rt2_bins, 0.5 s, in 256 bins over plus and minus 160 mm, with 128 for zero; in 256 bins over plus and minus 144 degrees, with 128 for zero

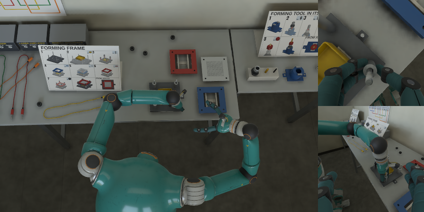R 397 -217 320, 23 87 -45, 97 -23 4, 126, tips 0 -75 146, 12 74 147, -12 74 147. L 524 -89 54, 22 -14 -97, -57 -82 -1, 12, tips 0 16 145, 12 -14 146, -12 -13 146. Base. Camera -107 -57 1784, 33 4 -94, 22 -97 4

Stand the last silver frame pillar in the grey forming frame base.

0 128 128 128 128 128 128 0 128 128 128 128 128 128 128 128 128 128 128 128 128 128 128 208 128 140 131 128 116 131 128 116 131 128 128 128
